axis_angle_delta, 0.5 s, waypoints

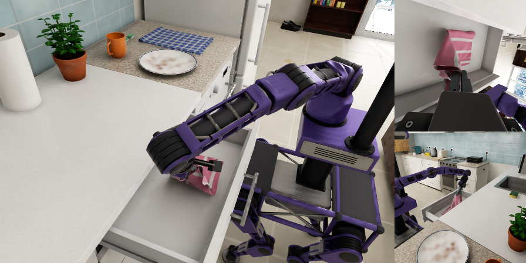R 360 454 909, 0 -65 -76, -1 -76 65, 3. Camera 191 965 1462, 24 -74 -63, -93 -35 6

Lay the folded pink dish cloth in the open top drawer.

position: 0.5 4.1 -4.0; rotation: 1.00 -0.01 0.01 12.4; gripper: 0.0
